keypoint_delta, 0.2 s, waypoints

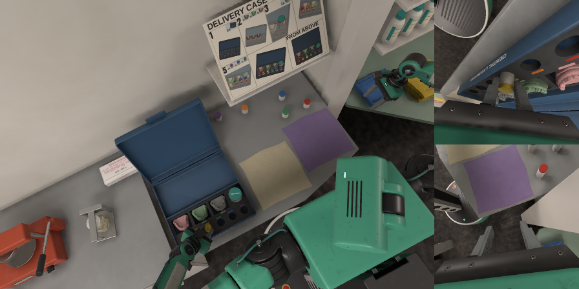R 463 1175 633, -41 91 -12, -27 0 96, 52. L -224 1315 153, 29 81 51, -87 0 49, 29. Base. Camera 1365, -13 92 37, 99 14 0

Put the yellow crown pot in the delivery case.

R500500500 L500505500505499497496499502 B500500500
